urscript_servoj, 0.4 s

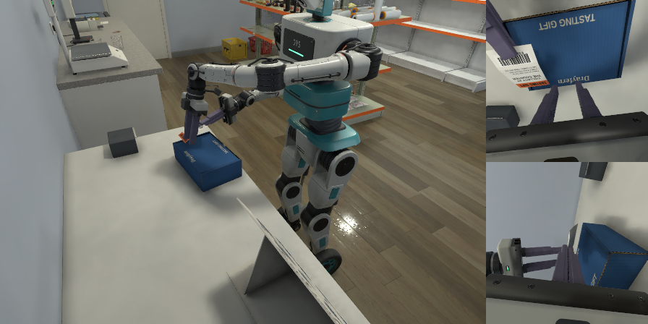R joints -20 20 -15 122 2 -15 -76, 489 -143 929, 93 34 -14, -15 -1 -99, 0. L joints 88 -4 -99 60 78 -78 76, 571 -45 929, 25 5 -97, -17 99 0, 40. Torso joints 408. Base. Camera 761 954 1522, -31 -75 -58, -92 39 -1
servoj([-0.3409, 0.3507, -0.2619, 2.1237, 0.0267, -0.2683, -1.3302]) # right
rq_move(255) # right
servoj([1.5434, -0.0655, -1.7208, 1.0540, 1.3662, -1.3648, 1.3303]) # left
rq_move(176) # left
set_torso([0.408])
set_base([0.000, 0.000, 0.0000])

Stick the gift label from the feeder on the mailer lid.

servoj([-0.3375, 0.2286, -0.3509, 2.1246, -0.0718, -0.3306, -1.3730]) # right
rq_move(175) # left
set_base([0.000, 0.000, 0.0005])
